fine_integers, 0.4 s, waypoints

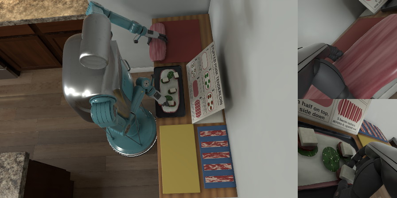R 300 -46 883, 6 1 -100, 68 -74 3, 18, tips 17 22 107, 17 68 108, 6 43 65. L 332 430 862, 27 -6 -96, -95 16 -28, 96, tips 16 21 118, 22 -111 121, 2 -106 122. Base. Camera 288 -636 2367, -4 39 -92, 99 -11 -9
29959,-4582,88273,29159,11363,1014,1808,1736,2244,10653,1744,6762,10771,649,4341,6504,33220,42989,86186,-19040,22554,-3297,9600,1626,2081,11774,2192,-11120,12074,224,-10640,12171,0,0,0

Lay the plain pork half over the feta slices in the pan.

30573,-5868,88411,29150,11362,992,211,1646,2532,10549,1851,5990,10548,671,4440,6262,33212,42973,86357,-19037,22553,-3267,9600,1398,1616,11922,2207,-10785,12200,265,-9371,12229,-13,-22,-1
